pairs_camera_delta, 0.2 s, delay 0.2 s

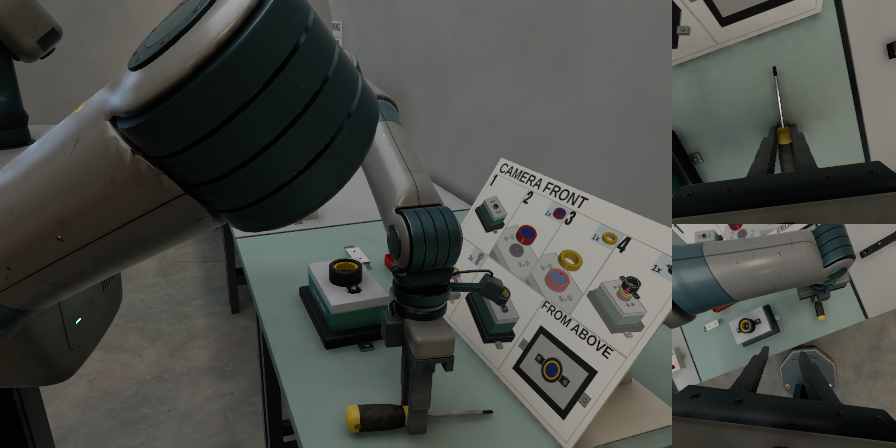R -65 -37 665, 18 82 55, -23 57 -79, 56. L 104 256 690, 1 93 37, 13 37 -92, 24. Base. Camera 511, -1 -93 -37

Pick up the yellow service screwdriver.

R: position x=+11 y=-18 z=+24 rotation rx=+5.8 ry=+6.5 rz=+0.2 | L: position x=+0 y=-16 z=-6 rotation rx=-0.2 ry=-0.3 rz=+0.2 grip=-23 | base forward=+0 left=+0 turn_left=+0.0
